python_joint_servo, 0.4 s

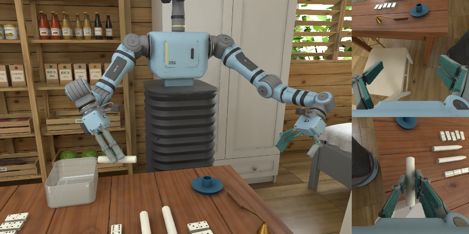R joints 31 32 82 58 -96 101, 487 -295 112, 30 45 -84, 95 -20 23, 20. L joints 43 30 41 68 -89 76, 516 300 79, 27 -68 -68, -96 -21 -17, 120. Torso joints 303. Camera 1256 -266 438, -94 19 -27, 20 98 0
right.servo_j([0.541, 0.553, 1.425, 1.010, -1.675, 1.763])
right.gripper.move(0.020)
left.servo_j([0.759, 0.522, 0.723, 1.194, -1.560, 1.321])
left.gripper.move(0.120)
torso.move(0.303)

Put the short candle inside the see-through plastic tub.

right.servo_j([0.444, 0.659, 1.548, 1.015, -1.550, 2.062])
right.gripper.move(0.000)
left.servo_j([0.758, 0.522, 0.725, 1.193, -1.560, 1.322])
